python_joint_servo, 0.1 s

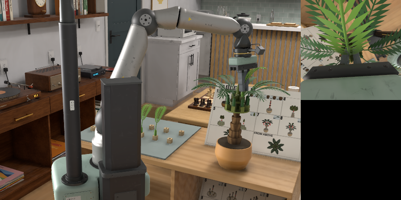R joints 56 20 -50 86 9 76 56, -20 -504 333, -13 -5 -99, -32 95 0, 11. Torso joints 516. Base. Camera -1233 258 686, 91 -29 -28, -30 -95 2
arm.servo_j([0.975, 0.356, -0.873, 1.498, 0.154, 1.334, 0.982])
arm.gripper.move(0.011)
torso.move(0.516)
base.move(0.000, 0.000, 0.000)

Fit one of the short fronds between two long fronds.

arm.servo_j([0.975, 0.359, -0.872, 1.508, 0.156, 1.321, 0.982])
arm.gripper.move(0.000)
